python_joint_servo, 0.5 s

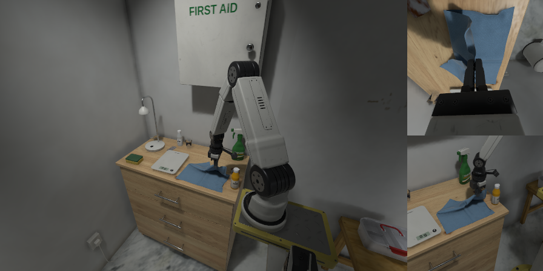R joints 48 34 121 -4 24 132, 363 -283 923, 0 -4 -100, -7 100 -4, 2. Camera 146 396 1475, 35 -82 -46, -92 -39 0
arm.servo_j([0.829, 0.586, 2.106, -0.065, 0.420, 2.303])
arm.gripper.move(0.002)

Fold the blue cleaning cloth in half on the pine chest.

arm.servo_j([0.704, 0.662, 2.219, -0.172, 0.237, 2.521])
arm.gripper.move(0.000)
